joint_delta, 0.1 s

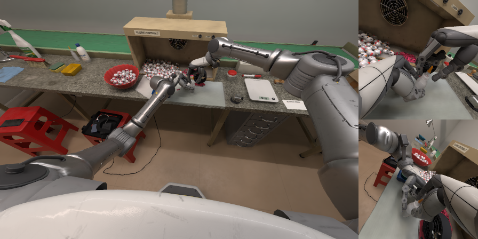R joints 82 34 -75 72 108 -48 -29, 750 6 845, 0 7 -100, 25 96 6, 16, tips 15 28 134, 16 74 135, 7 47 76, -11 43 70. L joints 33 15 -22 90 40 -48 58, 754 13 799, 7 -85 -52, -100 -9 0, 14, tips 15 -28 134, 16 -70 136, 7 -48 67, -11 -47 60. Torso joints 606. Camera 129 10 1295, 58 8 -81, 13 -99 0

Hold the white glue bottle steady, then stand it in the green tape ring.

R506474509458509453440499t500500500i500499500m501500502r500500500 L500500500500500500500486t500479494i503520494m500500500r500500500
